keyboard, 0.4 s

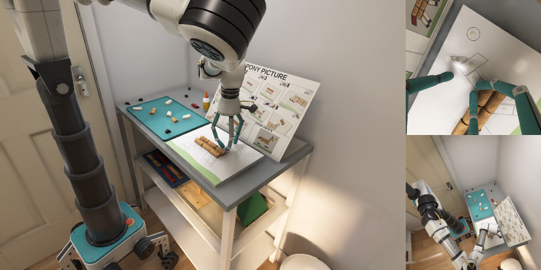R 87 499 691, 0 100 1, -77 0 -63, 33, tips 0 -46 200, 9 6 200, -9 6 200. Base. Camera 532, 0 55 84, 100 0 0

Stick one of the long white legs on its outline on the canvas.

> d21 r12 s1
